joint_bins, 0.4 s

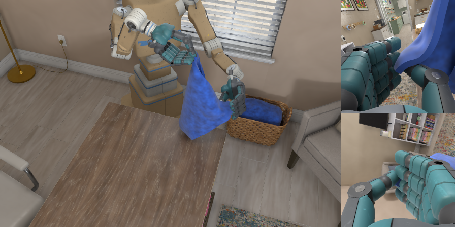R joints 89 39 62 62 -84 152, 791 -183 1322, 72 58 -39, -15 -42 -90, 0, tips 0 -11 178, 43 5 183, 14 5 183, -14 5 183, -43 5 183. L joints 67 8 47 71 -29 21, 918 -14 1038, 79 -61 0, -59 -77 -25, 0, tips 0 14 180, 43 -5 183, 14 -5 183, -14 -5 183, -43 -5 183. Torso joints 367. Camera 1728 -751 2145, -61 31 -73, 45 89 0

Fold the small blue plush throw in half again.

132 131 146 105 96 101 0 128 128 128 128 128 128 128 128 128 128 128 128 128 128 128 129 128 141 97 125 134 0 128 128 128 128 128 128 128 128 128 128 128 128 128 128 128 128
